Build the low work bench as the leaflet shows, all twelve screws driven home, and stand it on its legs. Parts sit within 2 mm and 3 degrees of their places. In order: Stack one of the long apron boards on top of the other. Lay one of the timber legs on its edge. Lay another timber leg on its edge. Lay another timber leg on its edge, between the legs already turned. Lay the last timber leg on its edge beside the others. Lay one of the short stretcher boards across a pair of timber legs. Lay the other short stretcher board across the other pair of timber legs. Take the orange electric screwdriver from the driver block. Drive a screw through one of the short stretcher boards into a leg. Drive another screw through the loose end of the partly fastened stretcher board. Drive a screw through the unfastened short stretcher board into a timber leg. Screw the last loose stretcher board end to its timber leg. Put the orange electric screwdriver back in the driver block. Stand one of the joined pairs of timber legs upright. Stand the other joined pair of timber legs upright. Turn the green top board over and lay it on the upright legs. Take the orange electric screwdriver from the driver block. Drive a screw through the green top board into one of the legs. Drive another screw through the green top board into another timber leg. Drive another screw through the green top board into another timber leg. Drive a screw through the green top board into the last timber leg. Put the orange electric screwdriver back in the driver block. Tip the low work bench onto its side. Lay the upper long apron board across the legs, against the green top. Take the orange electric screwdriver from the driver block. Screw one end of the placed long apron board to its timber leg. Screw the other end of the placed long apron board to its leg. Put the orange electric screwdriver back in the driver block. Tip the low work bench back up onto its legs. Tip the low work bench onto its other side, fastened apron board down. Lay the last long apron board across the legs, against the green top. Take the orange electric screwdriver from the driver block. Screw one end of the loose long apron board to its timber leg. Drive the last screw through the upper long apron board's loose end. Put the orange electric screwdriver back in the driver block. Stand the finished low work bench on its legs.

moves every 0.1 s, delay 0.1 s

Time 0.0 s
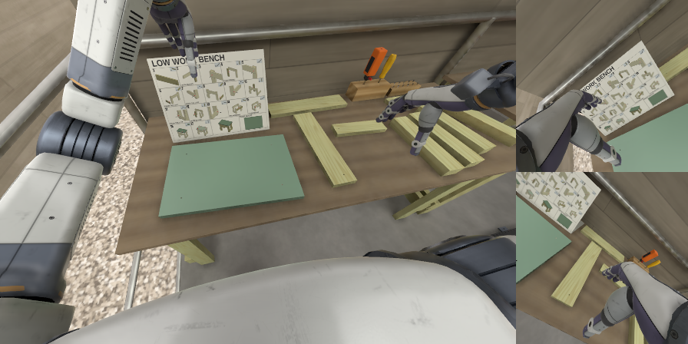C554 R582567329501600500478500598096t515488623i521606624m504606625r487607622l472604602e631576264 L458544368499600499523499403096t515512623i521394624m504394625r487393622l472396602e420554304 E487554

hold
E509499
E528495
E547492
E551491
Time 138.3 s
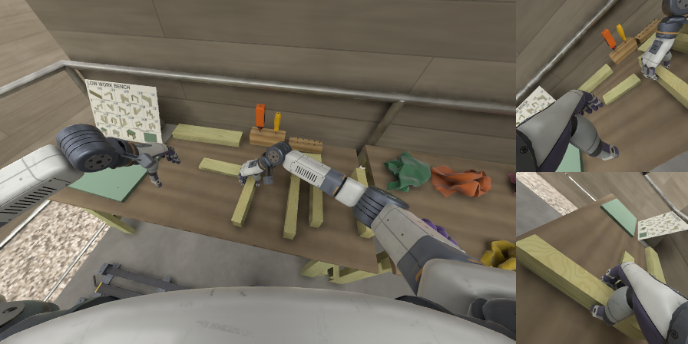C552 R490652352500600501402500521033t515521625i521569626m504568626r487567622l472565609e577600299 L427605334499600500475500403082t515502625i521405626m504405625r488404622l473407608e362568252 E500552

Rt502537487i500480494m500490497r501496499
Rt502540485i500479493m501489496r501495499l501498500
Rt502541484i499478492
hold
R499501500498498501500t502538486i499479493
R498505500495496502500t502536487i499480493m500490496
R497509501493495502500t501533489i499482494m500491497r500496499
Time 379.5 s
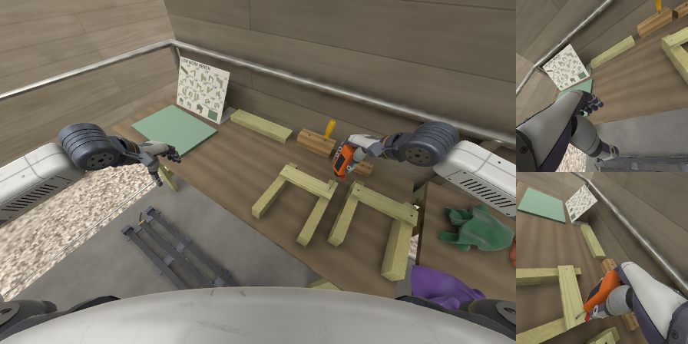C552 R568603342485599507476489597039t511515628i520570629m502568625r490542558l478541553e637566253 L427605335499600500476500403082t515502624i521405626m504404625r488404622l473408608e362567253 E500552

hold
R501505499
hold
hold
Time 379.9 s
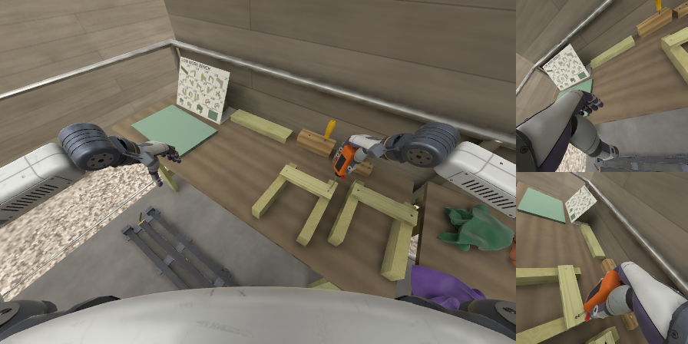C552 R568603342485599508476489596039t511515628i520570629m502568625r490542558l478541553e637565252 L427605335499600500476500403082t515502624i521405626m504404625r488404622l473408608e362567253 E500552

R501502500
R501499500
R500492500
R500483500
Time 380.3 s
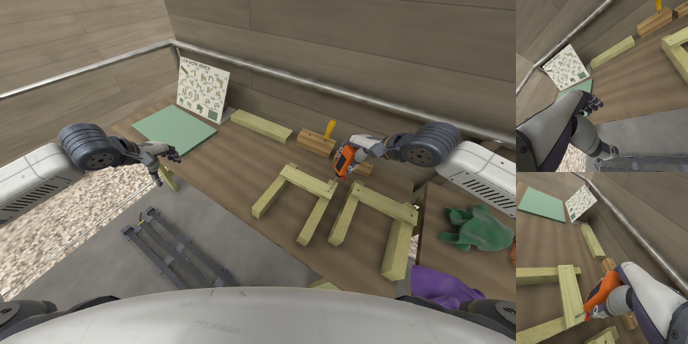C552 R569603342485599507476489597039t511515628i520570629m502568625r490542558l478541553e637565252 L427605334499600500476500403082t515502624i521405626m504404625r488404622l473408608e362567253 E500552

R499476499
R498475499
R498479500
R500484501
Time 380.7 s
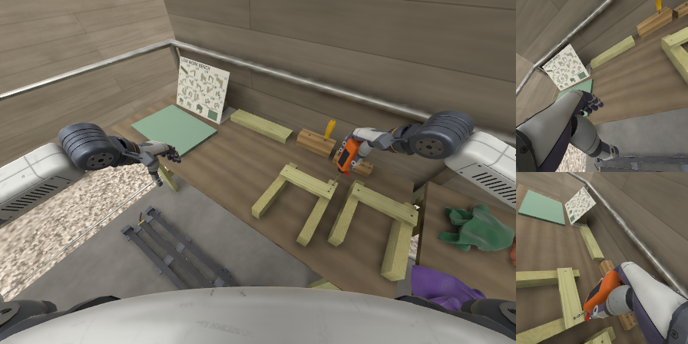C552 R568595341485599507476489597039t511515628i520570629m502568625r490542558l478541553e637564253 L427605334499600500476500403082t515502624i521405626m504404625r488404622l473408608e362567253 E500552

R500493501
R501500501
R500502500
hold
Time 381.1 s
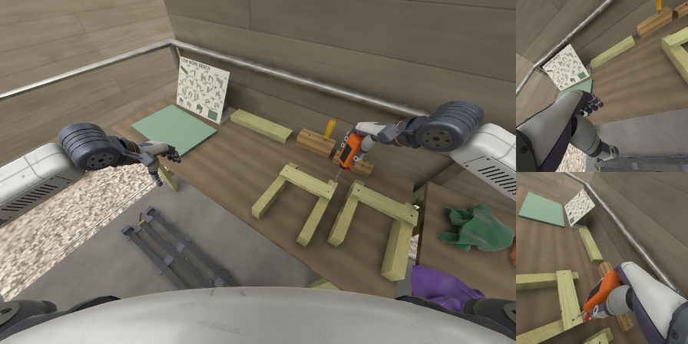C552 R568592342485599507476490597039t511515628i520570629m502568625r490542558l478541553e637564254 L427605334499600500476499403082t515502624i521405626m504404625r488404622l473408608e362567253 E500552

hold
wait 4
R501495499
R503491499500500499500
R509486497499499496500
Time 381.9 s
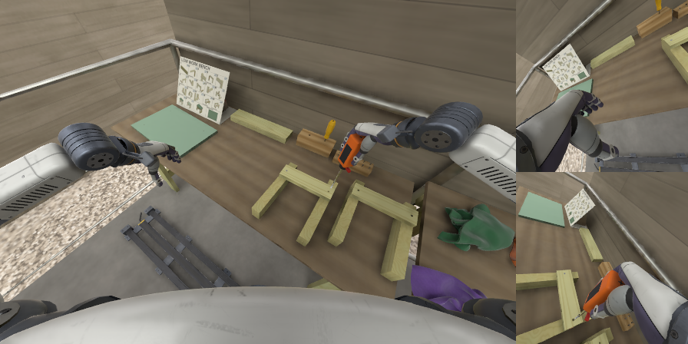C552 R568592342485599507476490597039t511515628i520570629m502568625r490542558l478541553e637564254 L427605334499600500476499403082t515502624i521405626m504404625r488404622l473408608e362567253 E500552

R515485494497499494500
R521487491497499492500
R523491489496499491500
R519493490497499492500
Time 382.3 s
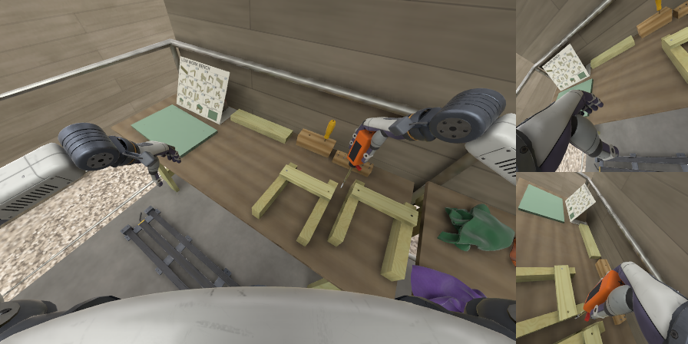C552 R573588340490599504475493597039t511515628i520570629m502568625r490542558l478541553e638560252 L427605334499600500476499403082t515502624i521405626m504404625r488404622l473408608e362567253 E500552

R513495493498500494500
R506498497499500497500
R503499499
hold
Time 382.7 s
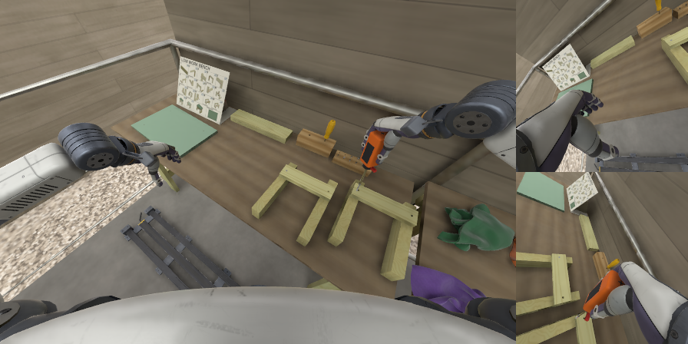C552 R580586337500600501474499596039t511515628i520570629m502568625r490542558l478541553e638557250 L427605334499600500476500403082t515502624i521405626m504404625r488404622l473408608e362567253 E500552

hold
hold
B498498496
B493491486
B486480472
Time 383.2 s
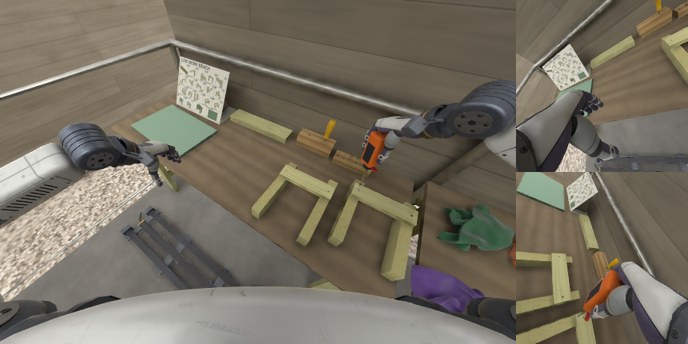C552 R580586336500600501474499596039t511515628i520570629m502568625r490542558l478541553e639557250 L427605334499600500476499403082t515502624i521405626m504404625r488404622l473408608e362567252 E500552

R504499498500500500500 B479469458
B474459446
B472452437
B471446431
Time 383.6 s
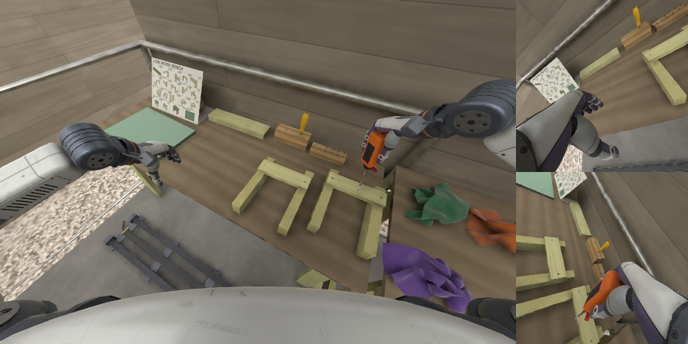C552 R581586337501600500474500596039t511515628i520570629m502568625r490542558l478541553e639558250 L428605334499600500476499403082t515502624i521405626m504404625r488404622l473408608e362567252 E500552

B473443428
B476443429
B481445433
B486450441
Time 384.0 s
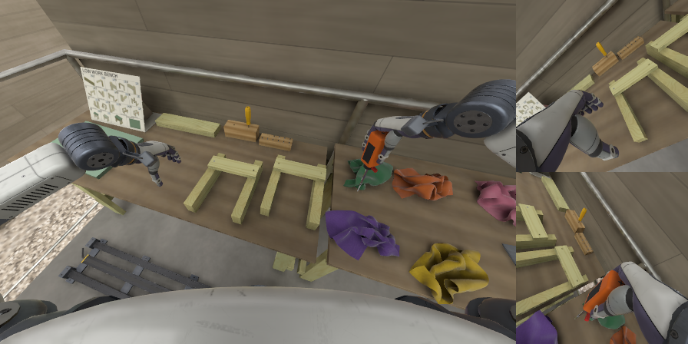C552 R580586337501600501474499596039t511515628i520570629m502568625r490542558l478541553e638557250 L427605334499600500476499403082t515502624i521405626m504404625r488404622l473408608e361567253 E500552

B490460452
B494471465
B498484480
hold
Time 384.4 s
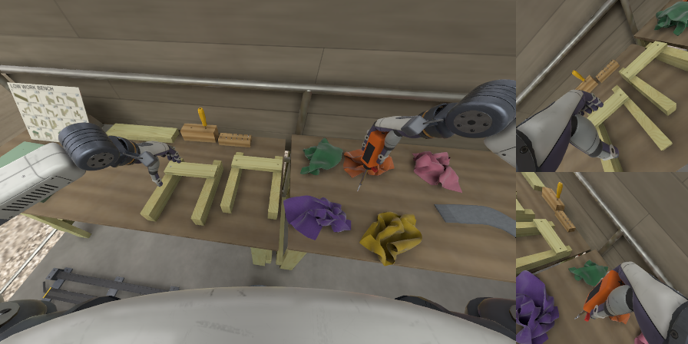C552 R580586337500600501474499596039t511515628i520570629m502568625r490542558l478541553e637557250 L427604334498600500476499403082t515502624i521405626m504404625r488404622l473408608e360567253 E500552

R495498501
hold
hold
hold
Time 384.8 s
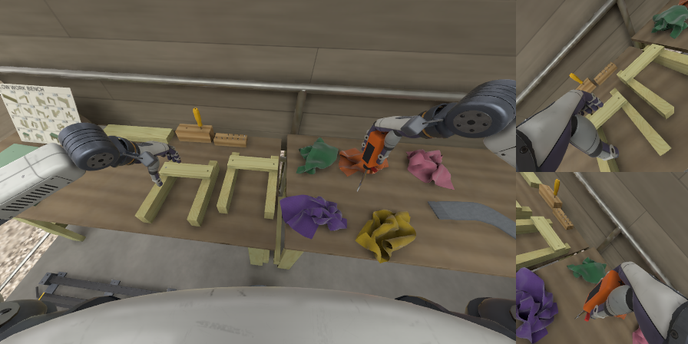C552 R580586337501600501474500596039t511515628i520570629m502568625r490542558l478541553e639558250 L428605334499600500476499403082t515502624i521405626m504404625r488404622l473408608e362567253 E500552

hold
hold
hold
hold
